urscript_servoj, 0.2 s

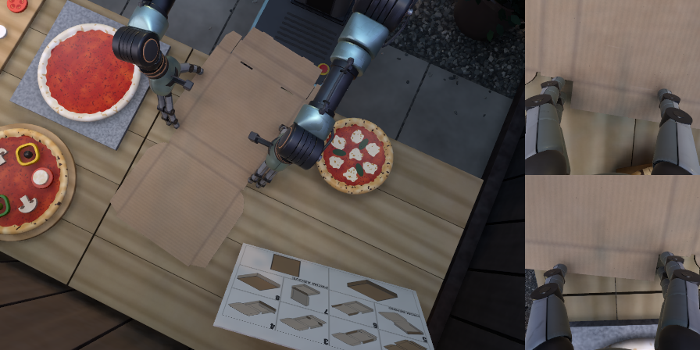R joints 37 -5 57 12 -94 4, 605 -131 19, -1 27 -96, 100 0 -1, 126, tips 0 -75 145, 12 74 147, -12 74 147. L joints 51 -5 31 13 -83 2, 647 122 17, -1 -28 -96, -100 1 1, 126, tips 0 75 146, 12 -74 147, -12 -76 146. Torso joints 739. Base. Camera 853 206 1086, -14 -7 -99, -44 90 0
servoj([0.6543, -0.0831, 0.9877, 0.2119, -1.6377, 0.0654]) # right
rq_move(0) # right
set_thumb([0.000, -0.075, 0.145]) # right
set_index([0.012, 0.074, 0.147]) # right
set_middle([-0.012, 0.074, 0.147]) # right
servoj([0.8983, -0.0841, 0.5487, 0.2297, -1.4433, 0.0310]) # left
rq_move(0) # left
set_thumb([0.000, 0.075, 0.146]) # left
set_index([0.012, -0.074, 0.147]) # left
set_middle([-0.012, -0.076, 0.146]) # left
set_torso([0.739])
set_base([0.000, 0.000, 0.0000])

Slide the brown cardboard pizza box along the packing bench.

servoj([0.6566, -0.0829, 0.9840, 0.2123, -1.6370, 0.0653]) # right
set_thumb([0.000, -0.075, 0.146]) # right
set_index([0.012, 0.073, 0.146]) # right
servoj([0.8262, -0.0862, 0.6746, 0.2220, -1.5003, 0.0435]) # left
set_index([0.012, -0.074, 0.146]) # left
set_middle([-0.012, -0.073, 0.146]) # left
set_base([0.000, 0.000, -0.0001])
